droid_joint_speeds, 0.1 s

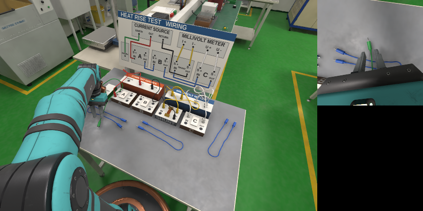R joints -27 -4 117 6 85 16, 458 226 852, -32 -5 -95, -16 99 0, 26. Camera 67 -167 1484, 64 13 -76, 21 -98 2

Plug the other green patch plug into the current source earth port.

[-0.02, 0.01, 0.20, 0.03, -0.08, -0.10, 0.77]
